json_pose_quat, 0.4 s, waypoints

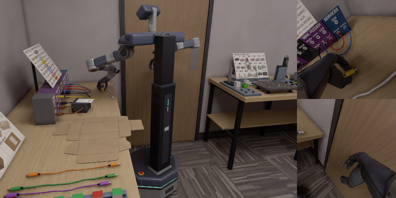R 378 -330 172, 2 21 -98, 100 -9 0, 29, tips 15 25 125, 23 69 126, 7 68 125, -10 40 66, -21 40 59. L 492 195 23, 10 2 -99, -53 -85 -7, 24, tips 15 -27 124, 24 -66 125, 6 -66 125, -10 -40 66, -21 -39 59. Base. Camera -1274 1182 667, 70 -62 -35, -66 -75 2
{"right": {"position": [0.378, -0.330, 0.172], "rotation": [0.071, -0.735, -0.670, -0.077], "gripper": 0.029, "thumb": [0.015, 0.025, 0.125], "index": [0.023, 0.069, 0.126], "middle": [0.007, 0.068, 0.125], "ring": [-0.010, 0.040, 0.066], "little": [-0.021, 0.040, 0.059]}, "left": {"position": [0.492, 0.195, 0.023], "rotation": [0.025, -0.960, 0.276, -0.044], "gripper": 0.024, "thumb": [0.015, -0.027, 0.124], "index": [0.024, -0.066, 0.125], "middle": [0.006, -0.066, 0.125], "ring": [-0.010, -0.040, 0.066], "little": [-0.021, -0.039, 0.059]}, "base": [0.000, 0.000, 0.000]}

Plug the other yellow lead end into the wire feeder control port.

{"right": {"rotation": [0.071, -0.736, -0.669, -0.077], "index": [0.023, 0.068, 0.126], "ring": [-0.010, 0.040, 0.065], "little": [-0.022, 0.040, 0.058]}, "left": {"position": [0.492, 0.195, 0.013], "rotation": [0.025, -0.960, 0.276, -0.045], "gripper": 0.019, "thumb": [0.015, -0.031, 0.124], "index": [0.024, -0.062, 0.125], "middle": [0.006, -0.062, 0.125]}}
